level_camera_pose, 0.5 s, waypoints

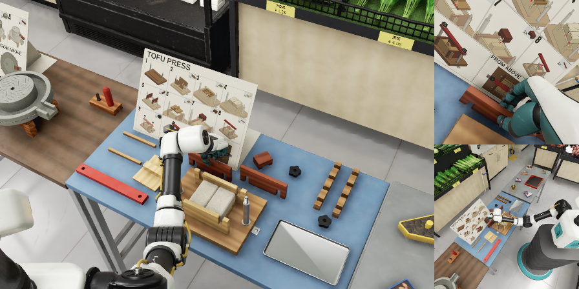R -74 1163 923, -3 100 -6, 50 7 86, 8, tips 15 35 124, 23 58 125, 6 58 125, -10 40 65, -21 39 58. Base. Camera 1228, -3 76 65, 100 4 0
R482791481497600494550507586008t500500500i500500500m500500500r500500500l500500500 B500500500

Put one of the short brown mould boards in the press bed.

R482784481497600494549507587000t502521493i498489496m499491496r500500495l501501496
